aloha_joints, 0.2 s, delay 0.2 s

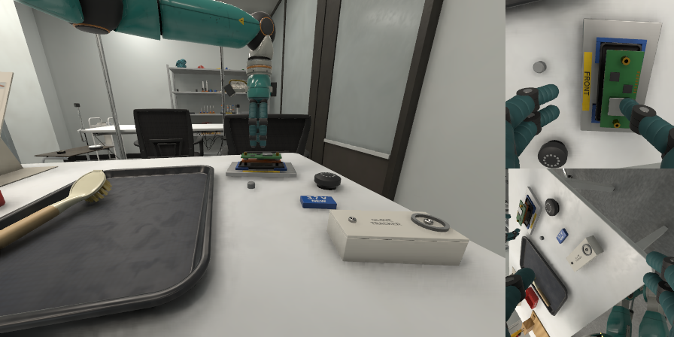R joints 156 116 -118 124 -53 59 -40, 436 -257 960, 23 60 -77, -27 -72 -64, 109, tips 0 -64 145, 12 63 146, -12 62 147. L joints 114 57 -75 73 -85 91 60, 626 204 852, 0 0 -100, 95 33 -1, 60, tips 0 39 145, 12 -38 147, -12 -38 147. Torso joints 352. Base. Head 22 17. Camera 177 36 919, 88 36 -29, 38 -92 0
[1.994, 1.001, -1.314, 1.271, -1.479, 1.587, 1.050, 0.47, 0.000, 0.039, 0.145, 0.012, -0.038, 0.147, -0.012, -0.038, 0.147, 2.717, 2.031, -2.061, 2.159, -0.921, 1.036, -0.697, 0.87, 0.000, -0.064, 0.145, 0.012, 0.063, 0.146, -0.012, 0.062, 0.147, 0.352, 0.000, 0.000, 0.000, 0.391, 0.299]

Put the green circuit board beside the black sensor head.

[1.973, 0.958, -1.323, 1.089, -1.501, 1.566, 0.903, 0.47, 0.000, 0.038, 0.145, 0.012, -0.038, 0.147, -0.012, -0.038, 0.147, 2.717, 2.031, -2.061, 2.159, -0.921, 1.037, -0.698, 0.87, 0.000, -0.064, 0.145, 0.012, 0.063, 0.147, -0.012, 0.062, 0.147, 0.352, 0.000, 0.000, 0.000, 0.393, 0.297]
